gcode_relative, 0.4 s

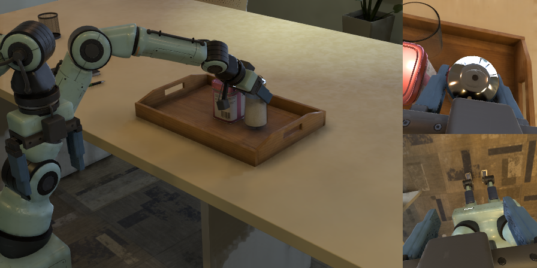R 294 42 245, 0 0 -100, 0 -100 0, 94. L 150 764 109, 0 73 -68, 100 0 0, 60. Camera 1078 -377 747, -63 63 -46, 72 70 -3

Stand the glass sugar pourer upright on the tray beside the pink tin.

T2 G91 G1 X-3.3 Y1.1 Z-6.4 A0.0 B0.0 C0.0 S53.4
